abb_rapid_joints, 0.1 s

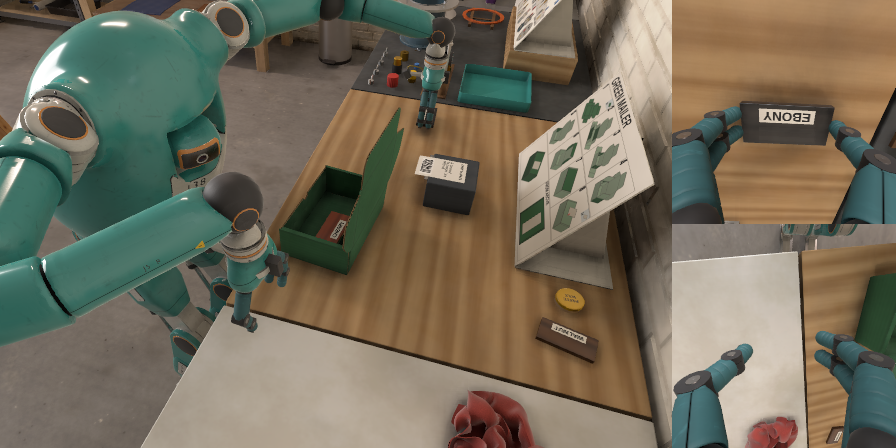R joints 75 84 -43 121 100 -89 -35, 415 -254 143, -1 14 -99, -3 99 14, 69, tips 0 -44 146, 12 42 147, -12 42 147. L joints 62 87 -50 68 94 -80 -86, 489 579 36, 0 1 -100, -12 99 1, 95, tips 0 59 145, 12 -53 146, -12 -53 146. Torso joints 430. Base. Camera 678 -629 742, -26 67 -70, 93 37 1
T_ROB_R: MoveAbsJ [74.9,83.5,-43.1,121.1,100.1,-89.3,-34.9], vmax, fine, tool0;
T_ROB_R: g_MoveTo 69.3;
T_ROB_R: Set_thumb [0.0,-43.9,145.6];
T_ROB_R: Set_index [11.5,42.5,146.7];
T_ROB_R: Set_middle [-11.5,42.4,146.7];
T_ROB_L: MoveAbsJ [62.0,86.6,-50.3,68.2,94.1,-79.7,-85.7], vmax, fine, tool0;
T_ROB_L: g_MoveTo 95.5;
T_ROB_L: Set_thumb [0.0,59.2,145.4];
T_ROB_L: Set_index [11.5,-53.3,146.4];
T_ROB_L: Set_middle [-11.5,-53.5,146.4];
Set_torso [429.9];
Set_base [0.0,0.0,0.0];

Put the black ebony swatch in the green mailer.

T_ROB_R: MoveAbsJ [74.7,83.4,-43.2,121.1,100.0,-89.2,-34.9], vmax, fine, tool0;
T_ROB_R: g_MoveTo 69.9;
T_ROB_R: Set_thumb [0.0,-44.2,145.6];
T_ROB_R: Set_index [11.5,42.9,146.7];
T_ROB_R: Set_middle [-11.5,43.1,146.7];
T_ROB_L: MoveAbsJ [60.6,91.1,-51.9,82.4,95.4,-76.8,-75.4], vmax, fine, tool0;
T_ROB_L: g_MoveTo 80.0;
T_ROB_L: Set_thumb [0.0,50.2,146.4];
T_ROB_L: Set_index [11.5,-45.3,146.8];
T_ROB_L: Set_middle [-11.5,-47.4,146.5];
Set_base [0.1,0.1,0.0];
